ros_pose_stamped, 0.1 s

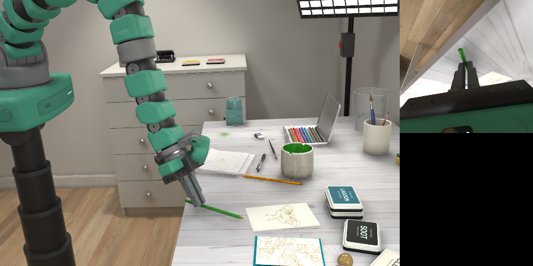R 589 -308 29, 40 -25 -88, 53 85 0, 7. Camera 697 -1222 519, -9 94 -32, 99 8 -6
pose: {position: {x: 0.5895, y: -0.3078, z: 0.0294}, orientation: {x: 0.268, y: 0.932, z: -0.068, w: 0.236}}
gripper: {position: 0.0065}

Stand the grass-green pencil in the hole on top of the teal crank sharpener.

pose: {position: {x: 0.5905, y: -0.3020, z: 0.0605}, orientation: {x: 0.268, y: 0.931, z: -0.069, w: 0.236}}
gripper: {position: 0.0000}
